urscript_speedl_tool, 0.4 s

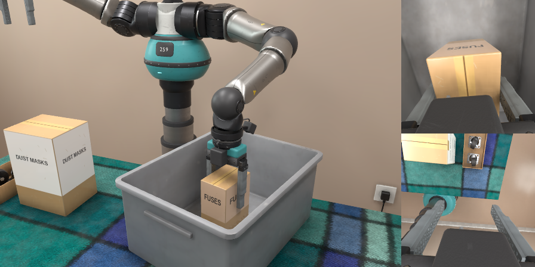R -505 77 1041, 0 100 0, -92 0 39, 80. L 55 453 723, 0 100 0, -78 0 63, 70. Camera 1284, 0 38 93, 100 1 0

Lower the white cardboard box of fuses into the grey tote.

speedl(in_tool([0.000, 0.000, 0.000, 0.00, 0.00, 0.00]), a=5) # right
rq_move(0) # right
speedl(in_tool([-0.001, -0.001, 0.016, 0.00, 0.00, 0.00]), a=5) # left
rq_move(64) # left
